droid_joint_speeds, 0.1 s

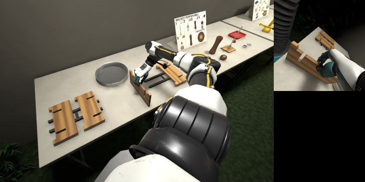R joints -3 72 73 116 -78 -90, 331 -539 114, 4 8 -100, 41 91 9, 6, tips 15 46 122, 22 66 125, 6 66 124, -10 43 56, -22 42 51. Torso joints 455. Base. Head -55 50. Camera 34 -71 702, 37 -52 -77, -82 -57 0

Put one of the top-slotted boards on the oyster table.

[0.05, -0.06, -0.04, -0.07, -0.03, -0.01, 1.00, 0.000, 0.000, 0.000, 0.000, 0.000, 0.000, 0.000, 0.000, 0.000, 0.000, 0.000, 0.000, 0.000, 0.000, 0.000, 0.000, 0.000, 0.000, 0.00, 0.00, 0.00]
